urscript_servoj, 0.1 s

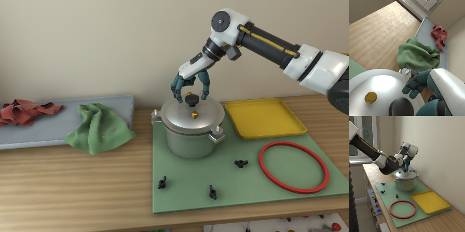R joints 21 41 84 63 -78 -40, 501 -423 967, 0 0 -100, 80 60 0, 59, tips 15 11 124, 24 84 126, 6 85 125, -10 40 66, -21 40 59. Torso joints 455. Base. Camera 233 46 1321, 46 -63 -62, -83 -56 -5
servoj([0.3690, 0.7092, 1.4694, 1.0979, -1.3652, -0.7015])
rq_move(99)
set_thumb([0.015, 0.011, 0.124])
set_index([0.024, 0.084, 0.126])
set_middle([0.006, 0.085, 0.125])
set_ring([-0.010, 0.040, 0.066])
set_little([-0.021, 0.040, 0.059])
set_torso([0.455])
set_base([0.000, 0.000, 0.0000])

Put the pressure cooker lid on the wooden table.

rq_move(158)
set_thumb([0.015, 0.022, 0.124])
set_index([0.024, 0.072, 0.126])
set_middle([0.006, 0.073, 0.125])
set_ring([-0.010, 0.040, 0.067])
set_little([-0.021, 0.040, 0.060])
set_base([0.000, 0.000, 0.0002])
